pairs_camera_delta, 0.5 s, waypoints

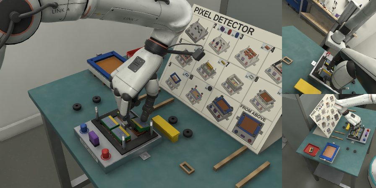R -10 72 830, 1 81 59, -79 37 -48, 11, tips 22 44 175, 22 89 177, 9 64 89, -14 61 80, -31 59 72. Base. Camera 611, -2 -81 -59

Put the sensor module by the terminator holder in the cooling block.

position x=+2 y=+0 z=+0 grip=+5 thumb thumb_x=+0 thumb_y=-5 thumb_z=+1 index index_x=-1 index_y=+3 index_z=+1 middle middle_x=+0 middle_y=-2 middle_z=+11 ring ring_x=+0 ring_y=-5 ring_z=+7 little little_x=+1 little_y=-4 little_z=+6 | base forward=+0 left=+0 turn_left=+0.0
